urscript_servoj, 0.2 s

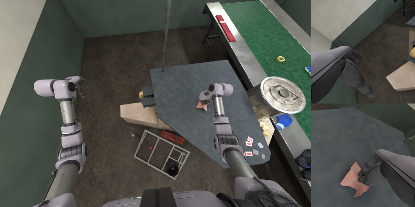R joints 21 22 74 36 -90 -69, 485 -420 1051, -15 -31 -94, 41 84 -35, 0, tips 14 35 125, 21 48 125, 5 49 125, -11 47 122, -28 49 110. L joints 26 26 93 25 -82 1, 593 425 1237, 0 0 -100, -100 0 0, 96, tips 15 12 123, 26 -105 124, 5 -106 125, -16 -106 122, -40 -102 103. Torso joints 746. Base. Camera 216 -5 1834, 36 -3 -93, -9 -100 0
servoj([0.3660, 0.3808, 1.2943, 0.6260, -1.5763, -1.2004]) # right
rq_move(255) # right
set_thumb([0.014, 0.035, 0.125]) # right
set_index([0.021, 0.048, 0.125]) # right
set_middle([0.005, 0.049, 0.125]) # right
set_ring([-0.011, 0.047, 0.122]) # right
set_little([-0.028, 0.049, 0.110]) # right
servoj([0.4553, 0.4484, 1.6304, 0.4434, -1.4339, 0.0258]) # left
rq_move(0) # left
set_thumb([0.015, 0.012, 0.123]) # left
set_index([0.026, -0.105, 0.124]) # left
set_middle([0.005, -0.106, 0.125]) # left
set_ring([-0.016, -0.106, 0.122]) # left
set_little([-0.040, -0.102, 0.103]) # left
set_torso([0.746])
set_base([0.000, 0.000, 0.0000])

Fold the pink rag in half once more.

servoj([0.4039, 0.3078, 1.2712, 0.4227, -1.6364, -1.1908]) # right
set_thumb([0.016, 0.050, 0.120]) # right
set_index([0.020, 0.042, 0.122]) # right
set_middle([0.005, 0.047, 0.124]) # right
set_ring([-0.010, 0.047, 0.122]) # right
set_little([-0.029, 0.049, 0.110]) # right
servoj([0.4552, 0.4488, 1.6299, 0.4445, -1.4334, 0.0258]) # left
